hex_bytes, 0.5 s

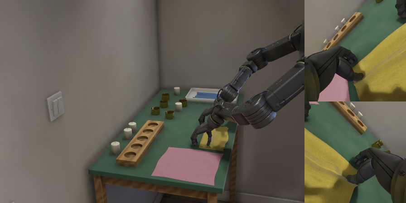R 253 736 1590, 0 100 0, -95 0 32, 44, tips 13 11 104, 18 67 105, 3 67 105, -10 67 102, -24 69 92. L 198 736 1409, 0 100 0, 95 0 -32, 41, tips 12 -13 105, 18 -67 105, 4 -67 105, -11 -68 102, -23 -69 92. Base. Camera 749, -2 35 94, 100 5 0

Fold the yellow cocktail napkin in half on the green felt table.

8087CC8008008008009768008637FE8007B48008007B48008007BE8007FE7D58027FD8357F080080080098E8047997FE7FF8518017FE8577FE80084C8017FF828800800800800
